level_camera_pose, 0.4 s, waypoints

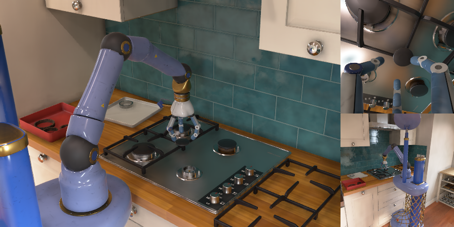R 24 802 1530, 0 100 0, 81 0 59, 67, tips 0 -41 146, 36 21 146, -36 20 146. Base. Camera 882, -1 42 91, 100 3 0
R506700633500600500581500559067t500500500i500500500m500500500 B500500500

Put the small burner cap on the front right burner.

R505700638500600500586500551067
